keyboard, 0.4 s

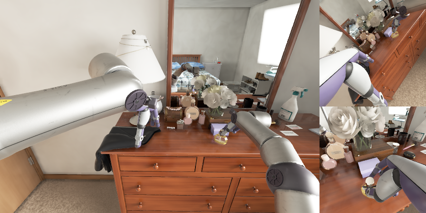R 371 473 673, -46 83 32, 63 6 77, 6, tips 17 30 136, 24 72 138, 5 31 79, -11 28 71. L -42 281 399, 0 100 0, -38 0 -92, 106, tips 17 12 136, 28 -115 137, 5 -116 138, -18 -116 134. Camera 561, 0 42 91, 100 0 0

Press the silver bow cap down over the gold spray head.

R> f1 s1 x6
